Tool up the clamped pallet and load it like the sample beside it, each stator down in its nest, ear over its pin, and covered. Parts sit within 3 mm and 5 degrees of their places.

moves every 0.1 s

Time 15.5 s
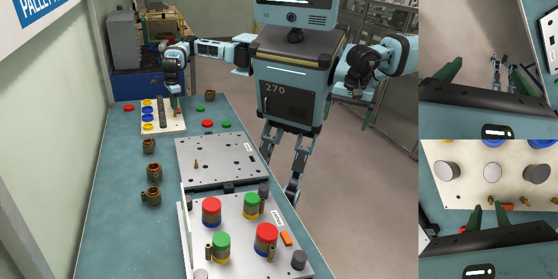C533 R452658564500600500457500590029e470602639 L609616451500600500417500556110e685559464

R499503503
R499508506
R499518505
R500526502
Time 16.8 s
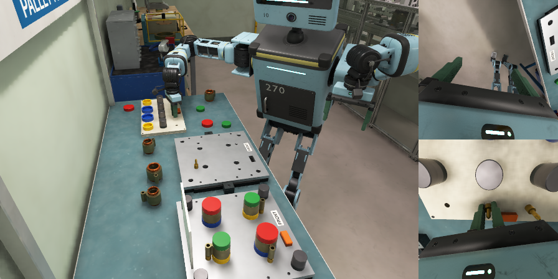C533 R451671566500600500457500590015e470602639 L609616451500600500417500556110e685559464

R500499500
R500493500
R501485499
R504479495
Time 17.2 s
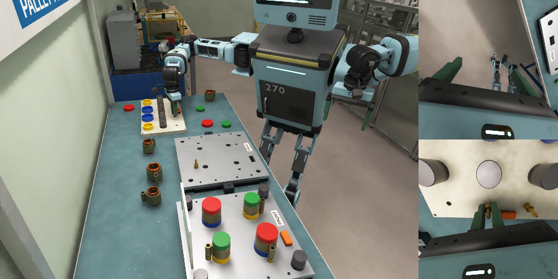C533 R451669566500600500457500590015e470602640 L609616451500600500417500556110e685559464

R509476487
R519482471
R528491456
R533498450e476497453
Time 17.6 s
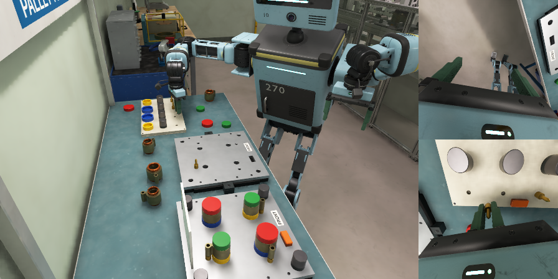C533 R459660554500600500457500590015e465602630 L609616452500600500417500556110e685559464

R533500449e479494448
R532499450e483496447
R534500451500500500500e487499443
R533500450e491498441
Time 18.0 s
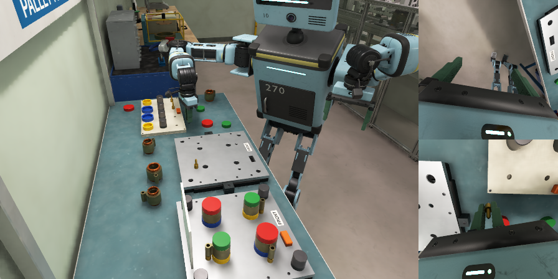C533 R474660531500600500457500590015e457600606 L609616451500600500417500556110e685559464

R533501449e496498439
R533500450e501499440
R533499450e506498440
R533501451e511499440
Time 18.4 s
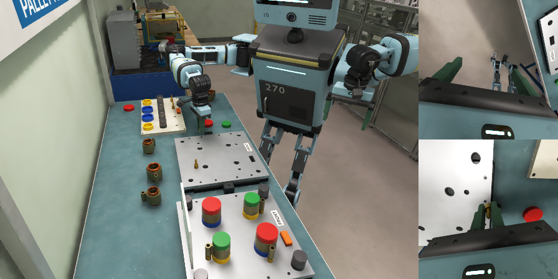C533 R488660509500600501457500590015e457600579 L609616451500600500417500556110e685559464

R533500449
R533499448
R533500450
R532500450
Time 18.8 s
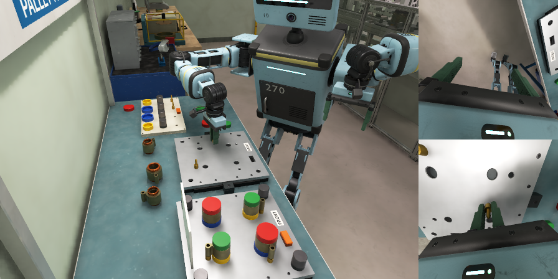C533 R503660487500600501457499590015e466600554 L609616451500600500417500556110e685559464

R532500449
R532500450499500501500
R531501452e539499457
R527502458
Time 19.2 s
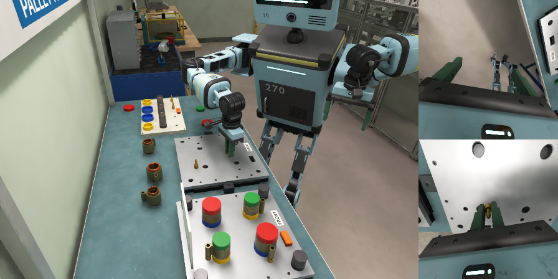C533 R516660468500600501457499590015e481601533 L609616451500600500417500556110e685559464

R521503466
R513504478
R507504486
R503503494
